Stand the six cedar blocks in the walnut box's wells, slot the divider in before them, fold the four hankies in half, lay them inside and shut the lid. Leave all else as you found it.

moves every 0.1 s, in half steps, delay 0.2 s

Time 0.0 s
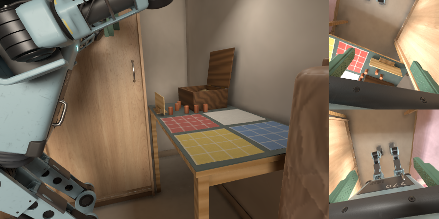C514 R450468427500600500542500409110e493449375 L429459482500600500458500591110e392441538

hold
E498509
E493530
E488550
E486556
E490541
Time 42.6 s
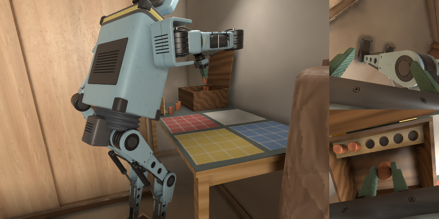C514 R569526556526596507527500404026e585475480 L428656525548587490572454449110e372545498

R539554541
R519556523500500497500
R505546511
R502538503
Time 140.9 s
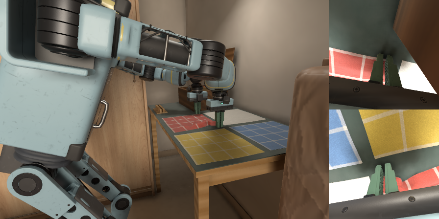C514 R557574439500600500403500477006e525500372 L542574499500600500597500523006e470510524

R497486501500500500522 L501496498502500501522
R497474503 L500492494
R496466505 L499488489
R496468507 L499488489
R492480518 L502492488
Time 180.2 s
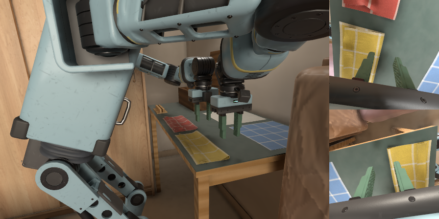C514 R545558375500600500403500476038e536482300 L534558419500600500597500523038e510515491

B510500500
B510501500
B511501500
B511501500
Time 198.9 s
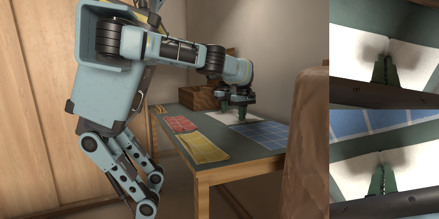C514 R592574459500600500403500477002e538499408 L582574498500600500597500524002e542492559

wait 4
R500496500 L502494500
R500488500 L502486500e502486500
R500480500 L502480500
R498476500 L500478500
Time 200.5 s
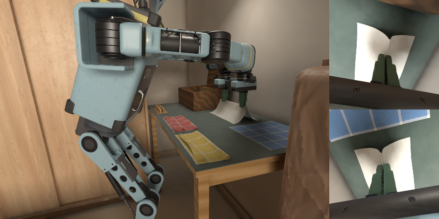C514 R592556459501600500403501477002e541490403 L583555499500600500597500524002e541484561

R492458497 L490458497
R484470495 L482468494
R480474494 L480476494
R480476494 L482478494
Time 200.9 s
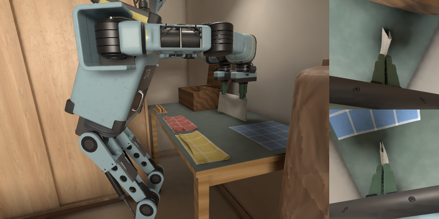C514 R591546459501600500403500477002e542484400 L581546498500600500597500523002e540479563

R488486497 L488486497
L496494500
R500500500
hold
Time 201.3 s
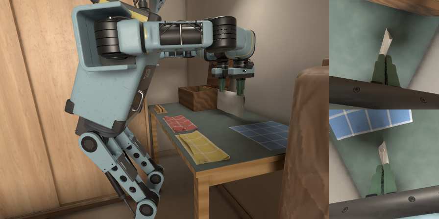C514 R587542458500600500403500477002e543481395 L578542497500600500597500523002e540478564

R500500500
hold
hold
hold
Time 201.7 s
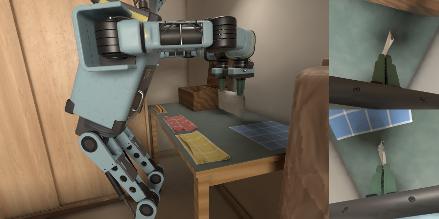C514 R587542458500600500403500477002e543481396 L578542497500600500597500524002e540478564

hold
hold
hold
hold
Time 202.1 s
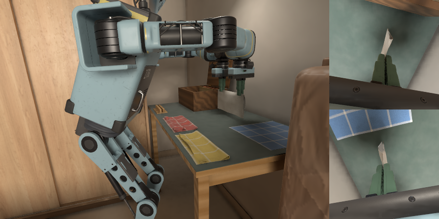C514 R587542458500600500403500477002e543481396 L578542497500600500597500524002e540478564

hold
hold
hold
hold
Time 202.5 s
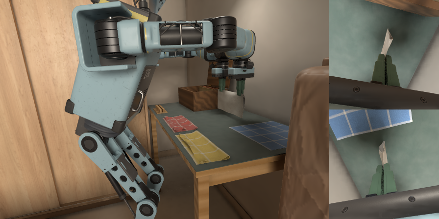C514 R587542458500600500403500477002e543481396 L578542497500600500597500524002e540478564

hold
hold
hold
hold
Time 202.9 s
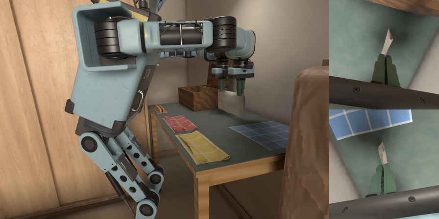C514 R587542458500600500403500477002e543481396 L578542497500600500597500524002e540478564

hold
hold
R484504497 L484504497
R466506493 L468508493
R459508490 L461508491
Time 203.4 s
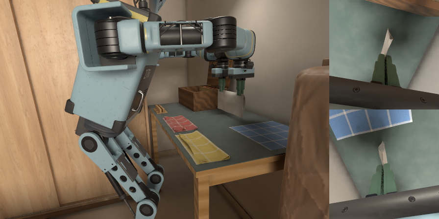C514 R587542458500600500403500477002e543481396 L578542497500600500597500524002e540478564

R461508489 L461506491
R461510489 L461506491
R461510491 L462510493
R464514493 L464516493e498500502
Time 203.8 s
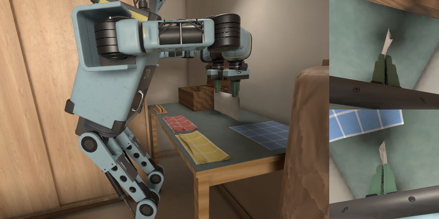C514 R580543456501600500403501477002e543481389 L571543495500600500597500523002e538478565

R468522493 L468524493
R468526493 L471526491
R466528493 L469528491
R467526491 L469526491
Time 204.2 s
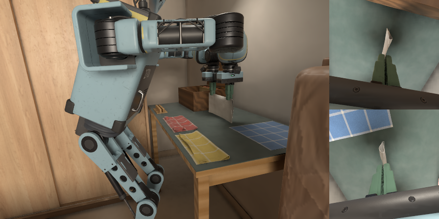C514 R572546454501600500403501477002e543482384 L563546494500600500597500524002e538479566

R469526491 L466526493
R471526491e499506486 L466526493
R469528491e499506488 L471526491
R468526495 L471526491
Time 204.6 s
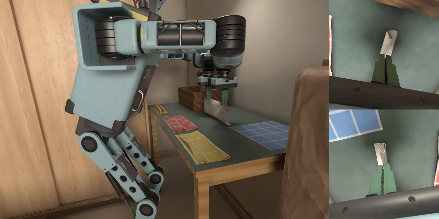C514 R565552453501600500403500477002e543484380 L556552492500600500597500523002e538482566

R468526495 L472526494
R468526493 L470526493
R470526493 L468526493
R470526493 L468526493
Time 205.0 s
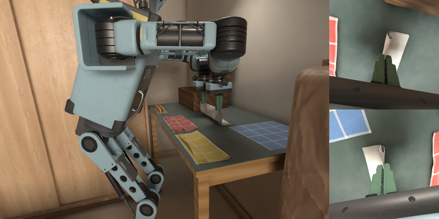C514 R558558451500600500403500477002e542486378 L550558490500600500597500523002e538486565

R468526493 L468526493
R468526493 L466526493e505512490
R471526491 L466526493
R475522492 L471520491
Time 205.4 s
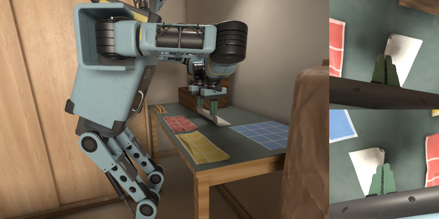C514 R552564450500600500403500477002e542489376 L543564489500600500597500523002e539490564

R474516494 L475516492
R474512494 L476512494
R474512494 L474512494
R474512494 L474514494
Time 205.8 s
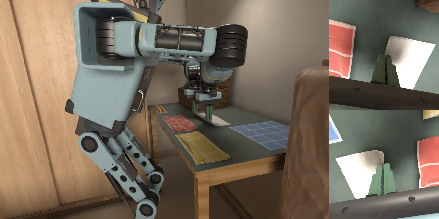C514 R546568448500600500403500477002e541492374 L537568487500600500597500523002e540493562

R476512496 L476512494
R486506499 L486506497
R496502500 L494502499
hold
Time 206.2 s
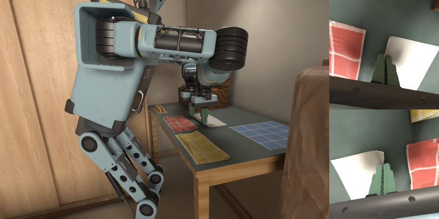C514 R541571447500600500403500477002e541494373 L531571486500600500597500524002e541496560

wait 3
L502500500
R502500500
L502500500
hold
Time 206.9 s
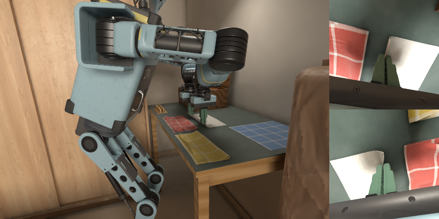C514 R540571447500600500403500477002e541494373 L531571486500600500597500524002e540496560

hold
hold
R498500500500500500514 L498500500500500500514
R496500498500500500526 L496498500500500500526
R496498498 L494498499
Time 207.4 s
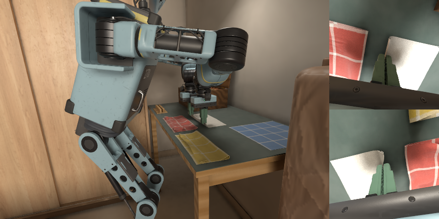C514 R540571447500600500403500477002e541494373 L531571486500600500597500524002e540496560

R496498498500500500522 L496498500500500500523
R494498497 L496498500
R494496497 L496496498
R498484500 L496484498
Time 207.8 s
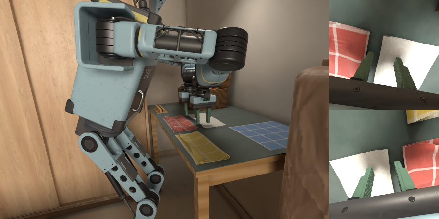C514 R539571447500600500403500477041e541494373 L530571486500600500597500523041e540496560

R500472500 L498470500
R500466500 L500464502
R498470498 L502468500
R500482498 L502482498
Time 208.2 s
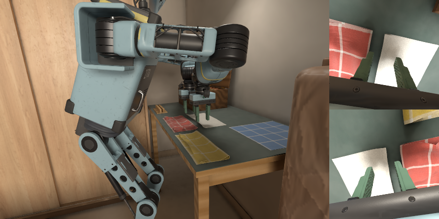C514 R539567446501600500403500477041e541492372 L529566486500600500597500524041e541494560

L500494500
R500498502
hold
R500500500
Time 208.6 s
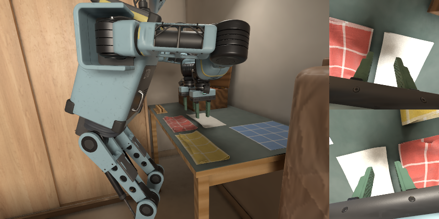C514 R539563446500600500403500477041e541490371 L530563486500600500597500524041e541492560

hold
R517500487 L517498487e511490489
R547496466496500500500 L549496466496500500500
R569494450494500499500 L571494448494500499500
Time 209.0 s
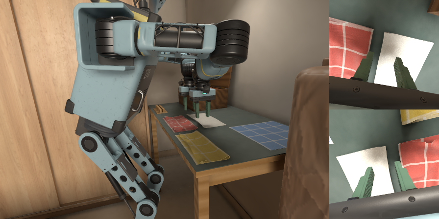C514 R539563446500600500403500476041e541490372 L530563485500600500597500524041e541492561

R575492446494500499500e495480469 L575494442494500499500
R575492448496500498500e494480473 L573494444494500497500
R575490448494500497500 L571492450494500497500
R573490444494500499500 L571494450494500497500
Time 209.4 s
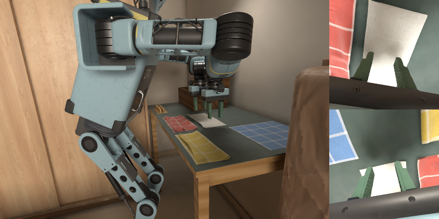C514 R553562436501600496403500477041e540487366 L544562475500600496597501524041e546490554

R573490444494500497500 L573496446494500497500
R575492444494500497500 L573494444494500497500e522496450
R573492446494500497500 L573490444494500497500e520494450
R571498446 L571496448494500497500e516500451
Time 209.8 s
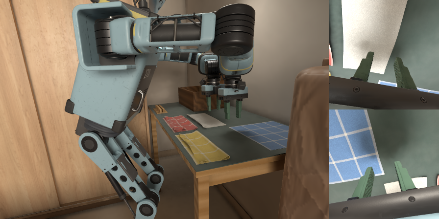C514 R569560424502600492403500477041e539484361 L560561463501600492597501524041e550490544

R571506446496500498500 L569506448494500499500
R569516448494500499500 L567518450494500499500
R567518448494500499500 L567520450496500498500
R567516448494500497500 L569518448496500496500
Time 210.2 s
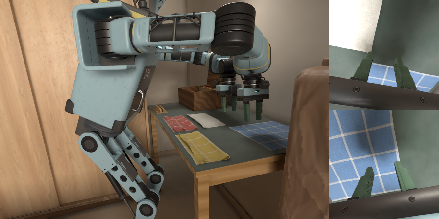C514 R585560412503599489403500477041e538484359 L575561452502599488597501523041e554490533

R567518448 L567516444494500497500
R567518448496500498500 L567518446494500497500
R567518446494500497500 L569520448494500497500e501512424
R552522460 L554524460
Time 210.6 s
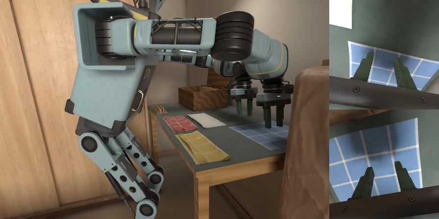C514 R599564401503599486403500477041e539487363 L589564440503599485597501523041e556495519

R526534482 L526532480
R506530499 L504530496
L500516502
R500502500
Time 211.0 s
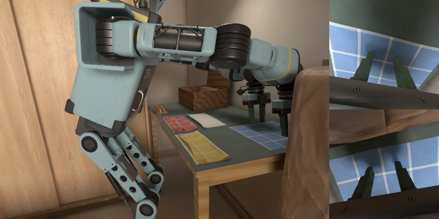C514 R608570394503599483403500477041e540492369 L598571433503599483597501523041e555498506

hold
hold
hold
R500504500 L500504502
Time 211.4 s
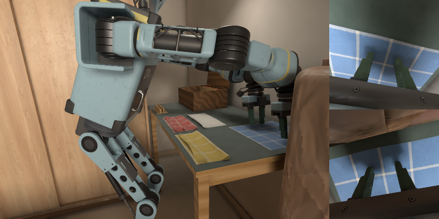C514 R608571394504599483403500477041e540493370 L598571434504598483597500523041e555499506

R502508500 L502506500
R502510500 L502510500
R500510500 L500510498
R500512500 L498510500
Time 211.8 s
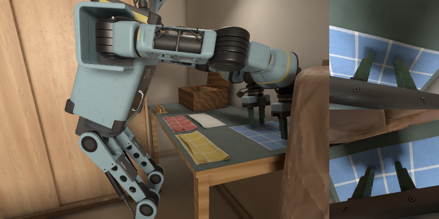C514 R608572394504599483403500477041e540494370 L598572434504598483597500523041e555500506

R500510500 L500508500
R500506500 L500506500
hold
hold
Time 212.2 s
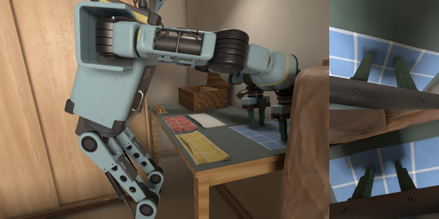C514 R608574394504598483403500477041e540495371 L598574434504598483597500523041e555501505

R500504500500500500494 L500506500500500500494
hold
hold
hold
R500504500500500500495 L500506500500500500495
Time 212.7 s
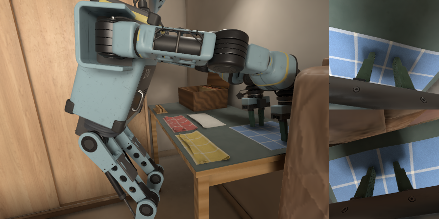C514 R608574394504598483403500477036e540495371 L598574434504598483597500523035e555501505

hold
hold
R502504500
R502504500500500500495 L502506502500500500495
hold
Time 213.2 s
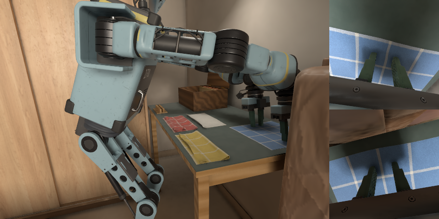C514 R607574394504598483403500477031e540495371 L598574434504598483597500523031e555501506

hold
hold
R502504500500500500496 L502506502500500500496
hold
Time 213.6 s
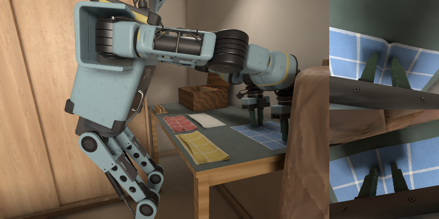C514 R608574394504598483403500477026e540495371 L598574434504598483597500523026e555501506

hold
hold
R500504500500500500495 L500506500502500500494
hold
hold
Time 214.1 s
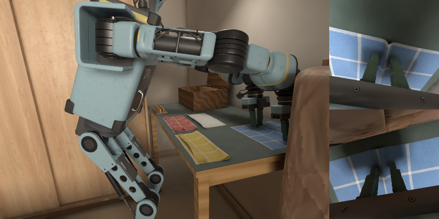C514 R608574394504598483403500477022e540495371 L598574434504598482597500523023e555501506

hold
R502504500500500500495 L502506502500500500496
hold
hold
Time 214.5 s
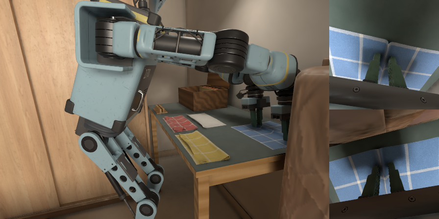C514 R608574394504598483403500477018e540495371 L598574434504598483597500523017e555501505

hold
R500504500500500500496 L500506500500500500496
hold
hold
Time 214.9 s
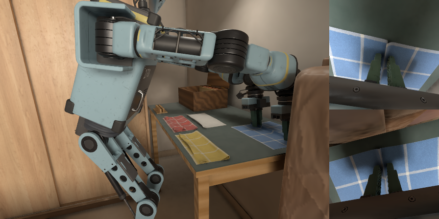C514 R608574394504599483403500477008e540495371 L598574434504598483597500523009e555501505

hold
R502504500500500500497 L502506500500500500497
hold
R500504500500500500505 L500506502500500502504
hold
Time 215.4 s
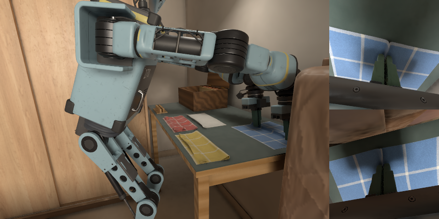C514 R608574394504598483403500477002e540495371 L598574434504598483597500523003e555501505

R500504500500500500495 L500506500500500500495
hold
hold
hold
